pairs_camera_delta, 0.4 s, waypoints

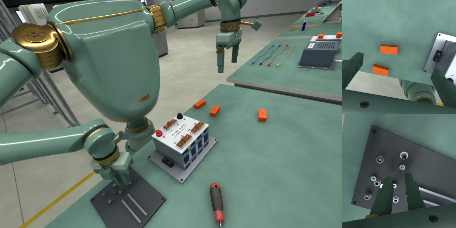R -164 227 520, 16 81 57, 98 -5 -19, 20. L 230 -201 616, 15 81 57, -66 51 -55, 110. Base. Camera 504, -15 -81 -57

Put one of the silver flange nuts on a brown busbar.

R: position x=+19 y=-12 z=+22 rotation rx=-0.8 ry=-4.4 rz=-3.0 | L: position x=+0 y=+0 z=+0 rotation rx=-0.1 ry=+0.1 rz=+0.0 | base forward=+0 left=+0 turn_left=+0.0
